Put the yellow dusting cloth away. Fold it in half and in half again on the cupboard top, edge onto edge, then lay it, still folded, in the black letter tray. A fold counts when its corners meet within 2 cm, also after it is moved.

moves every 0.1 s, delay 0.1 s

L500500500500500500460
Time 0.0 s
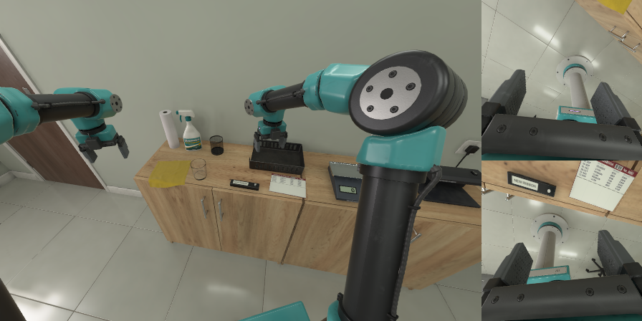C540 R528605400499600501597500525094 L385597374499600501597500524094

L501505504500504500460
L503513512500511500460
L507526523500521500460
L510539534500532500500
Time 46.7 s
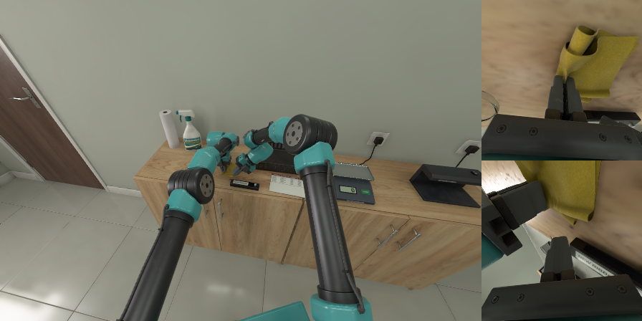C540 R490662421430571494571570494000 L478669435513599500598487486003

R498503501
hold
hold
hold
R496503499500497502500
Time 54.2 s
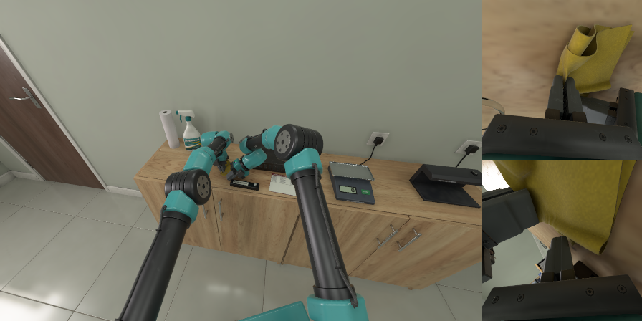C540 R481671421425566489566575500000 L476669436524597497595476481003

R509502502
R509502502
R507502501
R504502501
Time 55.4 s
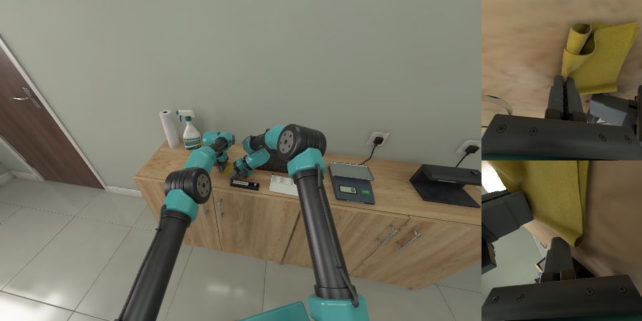C540 R485671422425566489566575500000 L474669435516599498596484476003

L498500500502502503500
hold
L499500500500501501500
hold
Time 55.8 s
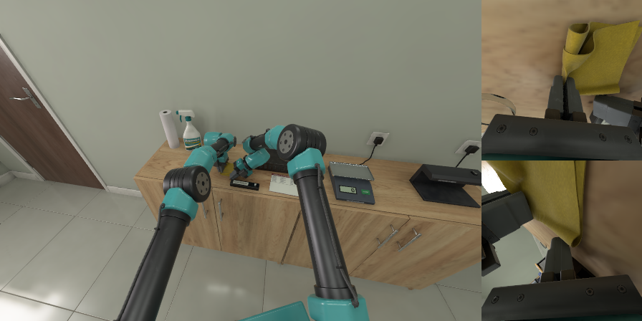C540 R485671422425566489566575500000 L474669435512599500596488473003

hold
L499500501500500500510
L498500501500500500512
L498500501
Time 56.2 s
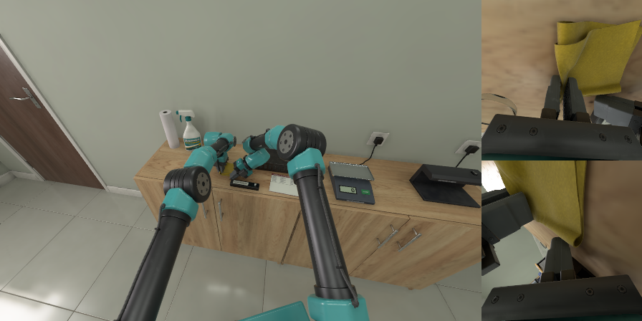C540 R485671422425566489566575500000 L473669436512599500596489473014

L499499500
L499498500
L500496500500500501500
R500498499 L500492500501500503500
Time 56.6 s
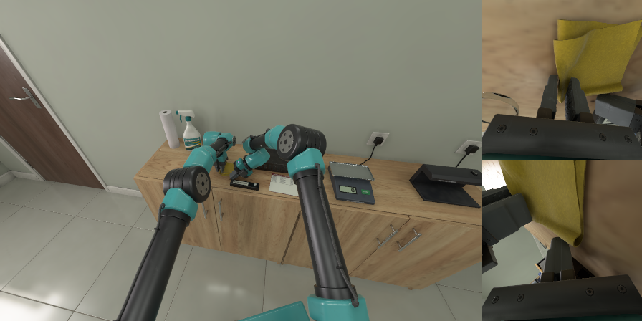C540 R485671422425566489566575500000 L473669436512599500596489473015

R500493498 L500488500502500504500
R500485497 L500483500502500505500
R501482497 L501481500501500505500
R502487499 L501487500
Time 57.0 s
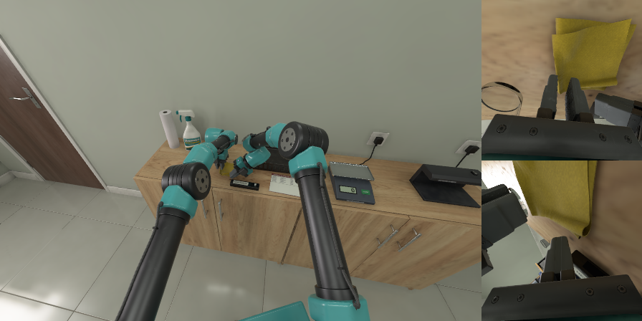C540 R485666421426566489566575499000 L473663436505600502596496473015

hold
L500500500
hold
R500499500500500499500 L500497500
R500493500500501496500 L498481498501500501500
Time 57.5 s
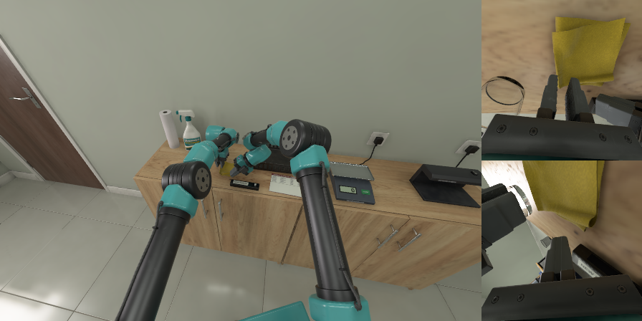C540 R486664421426566489566575499000 L473661436504600502596497473015

R499486500500503493500 L496463496
R500482500499505489500 L493449493502500501500
R500484500499507485540 L490450490501500502500
R499489501499515484540 L486460486501499501500
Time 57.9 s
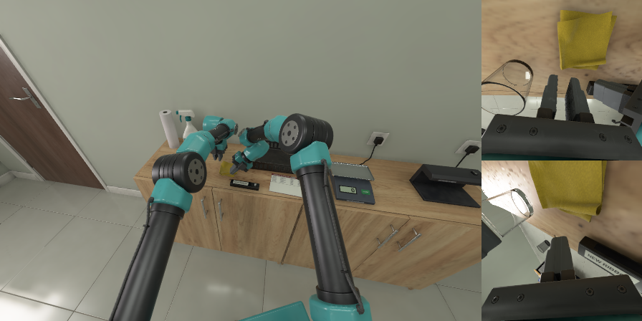C540 R486658421435575492576565495000 L471644433502600505596499473015

R499496503498523484540 L483476484500498500500
R499498504498526487533 L482484484499497500500
R499499504498525490500 L484490486499497500500
R500500503498523491500 L485493487499497500500
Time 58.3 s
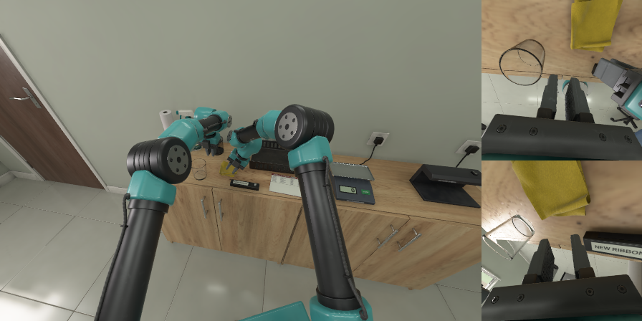C540 R486656422450586507582549471027 L464634427501600505597500475015

R500500503498522491500 L484492487500497500500
R499500503498522492500 L484492487500497500500
R499500503497524493500 L481492484499496500500
R499500504496525493500 L477492481499495501500
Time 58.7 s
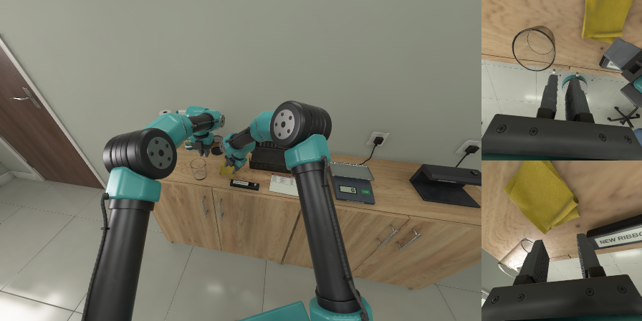C540 R485656424468593519571537440042 L457630421501600504598500480015

R499499504496526493500 L474491479499495501500
R499500504496527494500 L471491476499494500500
R499503504494529495500 L462489468499491500500
R499506504493531495500 L456488463498490500500
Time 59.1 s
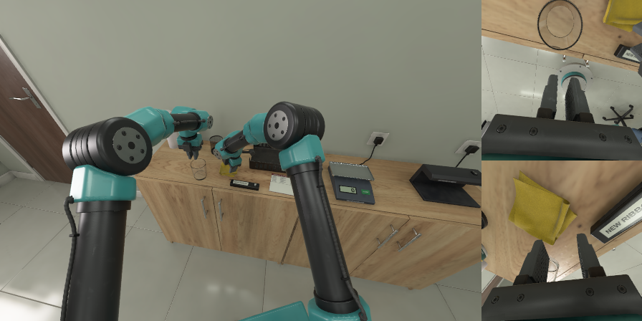C540 R485656425485597521545526414042 L445626410500600503599500489015

R500509504494531496500 L455489463498490500500
R500511504494529497500 L459491466498490500500
R499512504494526498500 L463492470499491500500
R499511503495521499500 L471495476499493500500
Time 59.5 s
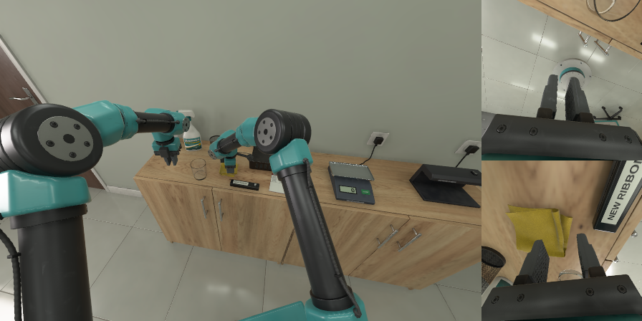C540 R485660427498599515504515401042 L426622395500600501600500505015

R500508502497514499500 L480496484499496500500
R500505501499508500500 L488498491499498500500
R500503500500504500500 L495499496
R500501500
